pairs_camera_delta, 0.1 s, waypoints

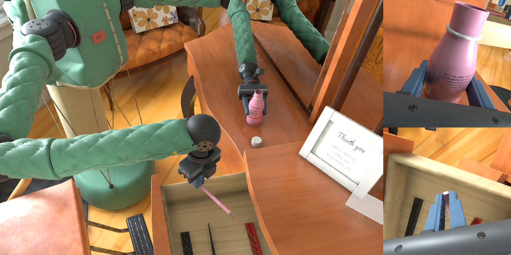R 19 153 859, -3 68 74, 73 -49 48, 9. L 247 -61 1169, 3 84 -54, -100 2 -3, 55. Camera 841, 1 -71 -71

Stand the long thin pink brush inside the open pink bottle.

R: position x=+26 y=-68 z=+7 rotation rx=+5.0 ry=+10.4 rz=+14.5 grip=-9 | L: position x=+0 y=+0 z=+0 rotation rx=+0.5 ry=-0.1 rz=+0.3 grip=-10
